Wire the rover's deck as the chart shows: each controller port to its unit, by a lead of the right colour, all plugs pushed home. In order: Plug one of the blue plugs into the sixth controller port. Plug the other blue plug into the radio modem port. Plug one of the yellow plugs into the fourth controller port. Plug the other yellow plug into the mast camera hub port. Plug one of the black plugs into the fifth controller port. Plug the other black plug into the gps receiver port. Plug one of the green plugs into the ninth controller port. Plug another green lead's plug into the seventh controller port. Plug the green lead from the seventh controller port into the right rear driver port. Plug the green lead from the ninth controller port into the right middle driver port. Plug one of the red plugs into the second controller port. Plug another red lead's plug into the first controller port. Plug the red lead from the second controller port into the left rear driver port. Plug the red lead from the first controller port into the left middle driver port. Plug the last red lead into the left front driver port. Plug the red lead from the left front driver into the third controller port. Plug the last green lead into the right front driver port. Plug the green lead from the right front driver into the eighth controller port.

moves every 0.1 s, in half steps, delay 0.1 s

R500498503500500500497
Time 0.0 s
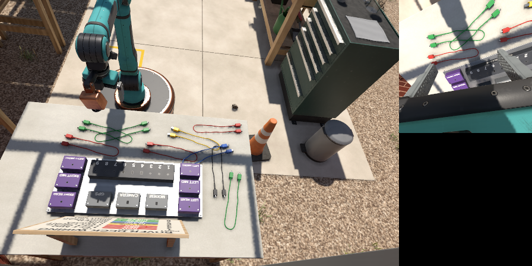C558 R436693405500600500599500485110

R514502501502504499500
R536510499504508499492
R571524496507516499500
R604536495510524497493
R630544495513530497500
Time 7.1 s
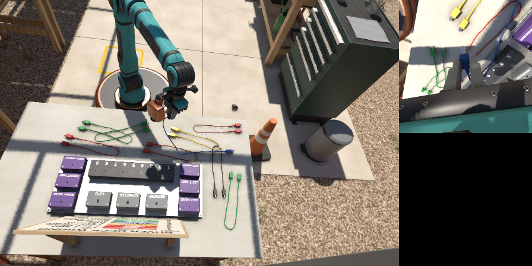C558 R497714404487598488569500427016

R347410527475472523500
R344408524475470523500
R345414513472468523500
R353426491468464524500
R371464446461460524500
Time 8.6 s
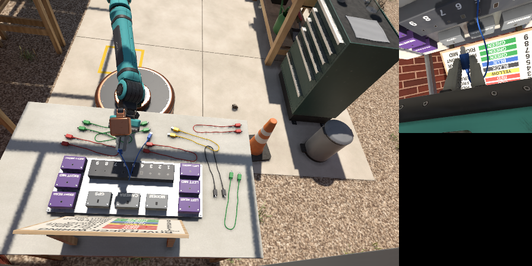C558 R453720361490560421599501488016

R506592459482484500500
R503566482
R502544493
R502522499500498500500
hold
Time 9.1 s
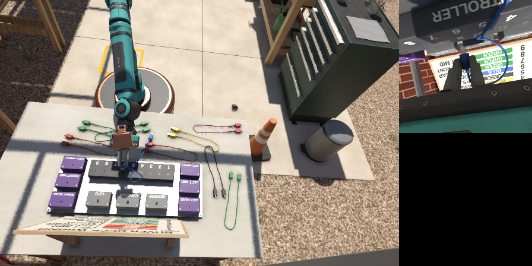C558 R454738351499549413600500499016

hold
hold
hold
R497498500
R496502495
R494506492
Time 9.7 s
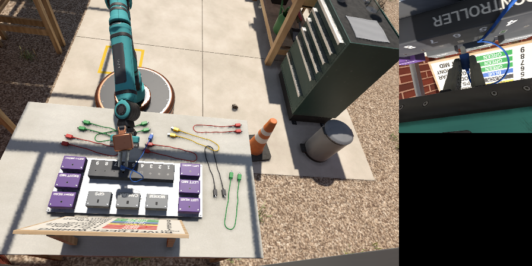C558 R454739351499550413600501499016

R495508494
R496508498
R498508501
R500508503
R500510503
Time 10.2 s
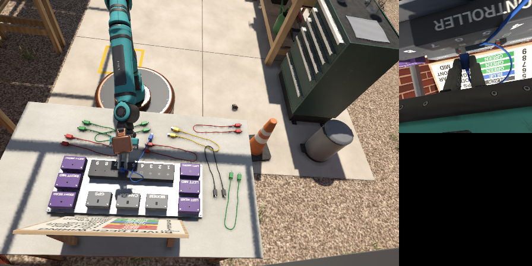C558 R454742350499550413600501499016

R500510503
R500510503
R498510501
R498512501
R498514501
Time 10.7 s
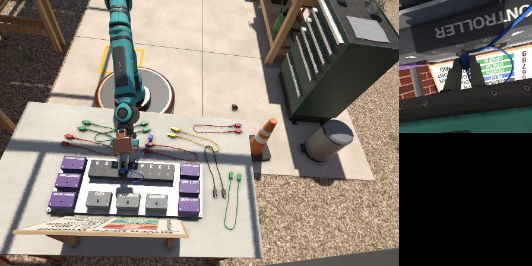C558 R454744350499550413600500499016

R498514501
R499516498
R499516498
hold
hold
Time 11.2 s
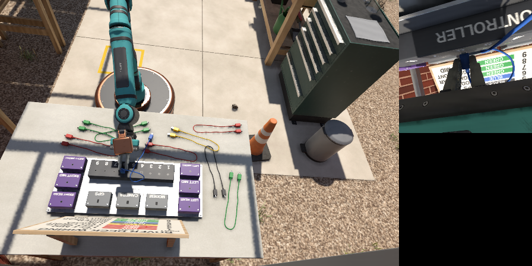C558 R454745350499549413600500500016

hold
R499502498
R499496498502500499515
R499494498502500499508
hold
hold
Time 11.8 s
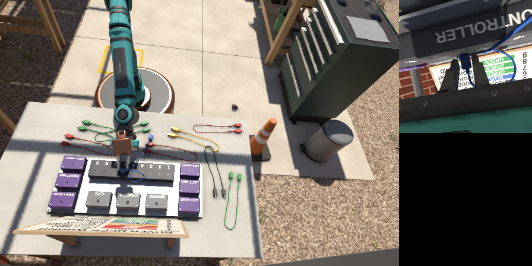C558 R454745350500550413600500500024

R501492507
R501480520
R501464533
R500452541504502502500
R500448541508502501500
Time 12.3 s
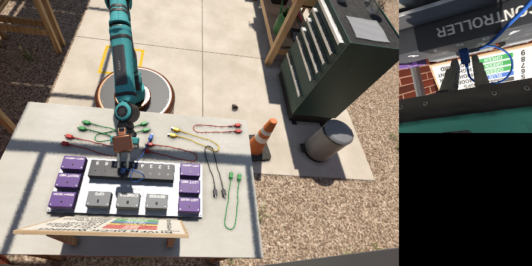C558 R454743352500550413600500500024

R501450536516502500504
R501450530524500498500
R503450526531498500497
R508450532540498498500
R520454550556498499500
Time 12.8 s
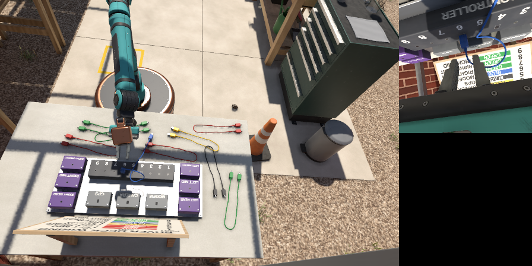C558 R454732359499562421600501499025

R538466575573500497500
R556488594586500497500
R570512608590500496504
R579530616591500498500
R583542621591500498504
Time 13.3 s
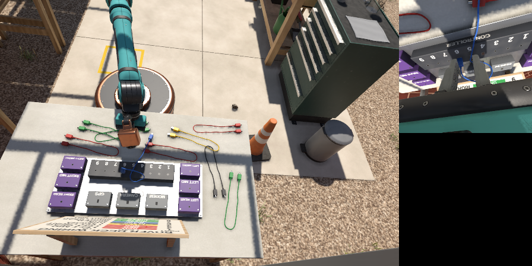C558 R463728375500593463600500499029

R578556617591500498500
R562568604586500497500
R540574578568500498500
R522566552548500499500
R507544528527500501500
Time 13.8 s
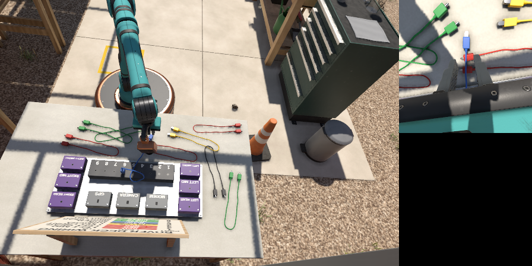C558 R477741396500598519600500500030

hold
hold
hold
hold
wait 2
R498500501
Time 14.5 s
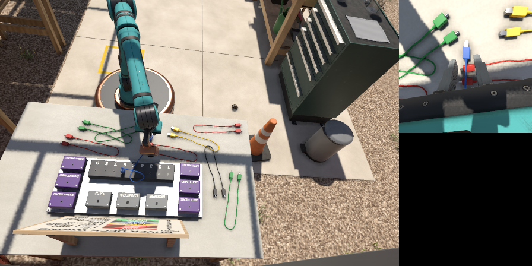C558 R477745398500596527600500500030

hold
hold
hold
R498514504
R498530504502502499505
R499548506
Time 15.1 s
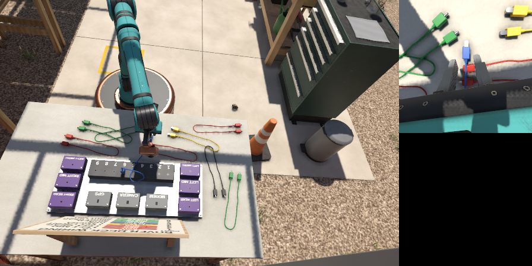C558 R477746398500596527600500500030

R499556506
R499554506500500500497
R499544506500500500500
R498528504
hold
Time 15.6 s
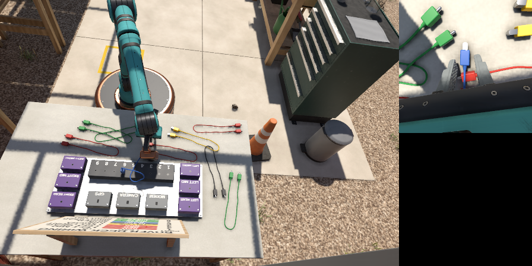C558 R477757399500596528600500499032

hold
R498498501500500500468
hold
hold
hold
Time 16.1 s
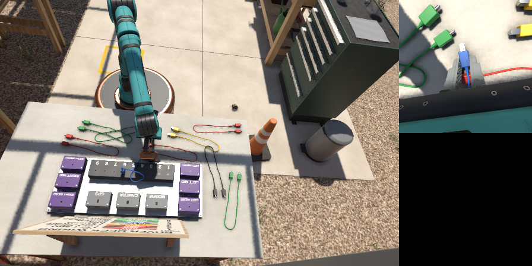C558 R477758399500596528600500499016

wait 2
R498476501497500500500
R498448494493500501500
R494408479482500500500
R488378460472500500500
R485358447464500501500
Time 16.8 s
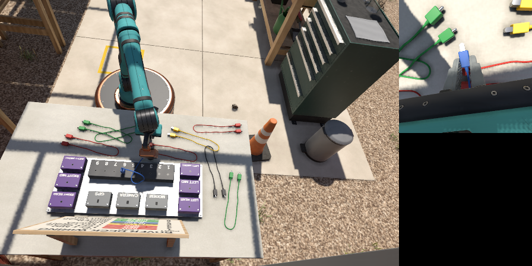C558 R477752398500597525600500499016

R485348440460500502500
R481348436457500501500
R478350428457500501500
R472356415457500501500
R470364400457500501500
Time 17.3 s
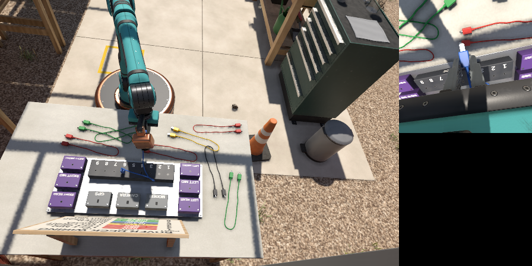C558 R474723385500600498600500499016

R464376383457500501500
R461390369454500501500
R468414353452500501500
R486442344447500502500
R517490347444498501500
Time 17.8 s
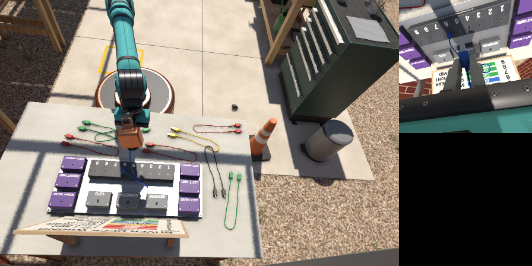C558 R468697358500594465600500499016

R543536357443498503500
R562574377447500502500
R573594397450500502500
R579606410453500499500
R581614419456498500500
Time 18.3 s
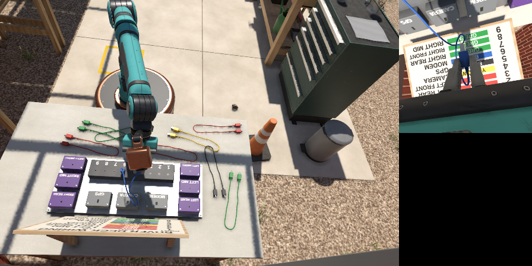C558 R476704332499577436600501499016

R575616431459498500500
R565618444462498500500
R549612462469498500500
R531602478479498499500
R516578492489498499500
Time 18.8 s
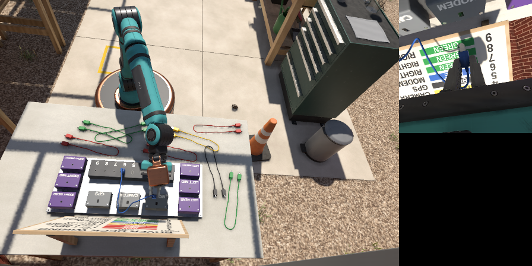C558 R491730318499554416600501499016

R504552499494498499500
R500526503
hold
hold
hold
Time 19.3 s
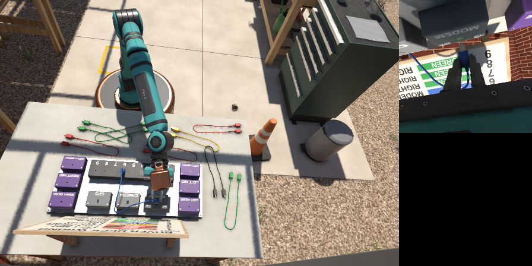C558 R492739317500551414600500500016

hold
R498498501
R497502503
R495506504
R495510504
R498512504
R500512503
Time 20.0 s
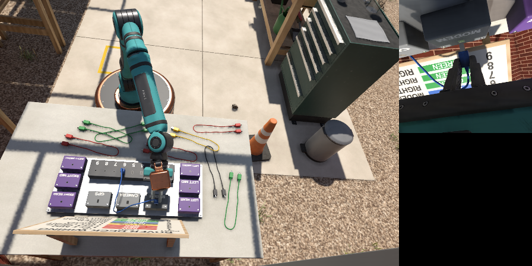C558 R492740317500551414600500500016

R501512504
R500510503
R500514503
R500518503
R497520503
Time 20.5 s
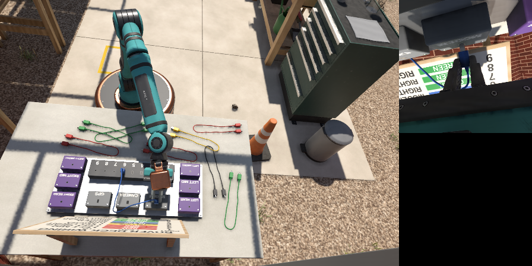C558 R492741317500550413600500500016

R497526503
R497530503
R498498501503500500500
hold
hold
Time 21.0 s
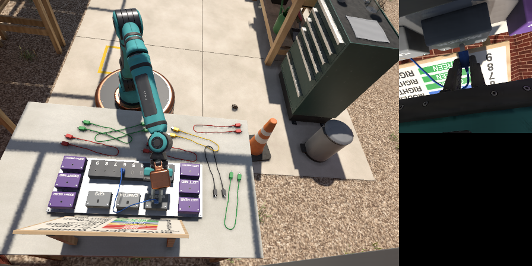C558 R492741317500549413600500500016

hold
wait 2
R497498503503500500500
R497494503
R496492501
R496490498
